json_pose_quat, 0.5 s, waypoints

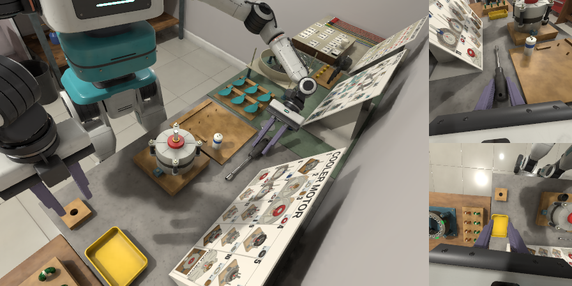R 521 -287 200, 0 0 -100, -13 99 0, 39. L 556 273 10, 11 -75 -65, -99 -14 0, 33. Base. Camera 815 -254 654, -43 48 -76, 62 77 13
{"right": {"position": [0.521, -0.287, 0.200], "rotation": [0.001, -0.065, 0.998, 0.001], "gripper": 0.039}, "left": {"position": [0.556, 0.273, 0.010], "rotation": [0.272, 0.687, -0.596, 0.315], "gripper": 0.033}, "base": [0.000, 0.000, 0.000]}

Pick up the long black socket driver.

{"left": {"position": [0.556, 0.273, 0.060], "rotation": [0.272, 0.687, -0.597, 0.314], "gripper": 0.000}}
